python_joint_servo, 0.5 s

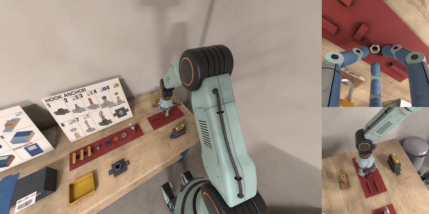R joints 7 31 98 2 41 -113, 490 -61 46, 0 1 -100, -25 97 1, 27, tips 0 -22 147, 19 10 146, -18 11 146. Torso joints 230. Base. Camera 46 178 675, 60 -27 -75, -41 -91 0
arm.servo_j([0.121, 0.541, 1.712, 0.041, 0.723, -1.974])
arm.gripper.move(0.027)
arm.move_thumb(0.000, -0.022, 0.147)
arm.move_index(0.019, 0.010, 0.146)
arm.move_middle(-0.018, 0.011, 0.146)
torso.move(0.230)
base.move(0.000, 0.000, 0.000)

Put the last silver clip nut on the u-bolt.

arm.servo_j([0.120, 0.586, 1.721, 0.038, 0.663, -2.027])
arm.gripper.move(0.028)
arm.move_middle(-0.019, 0.011, 0.146)
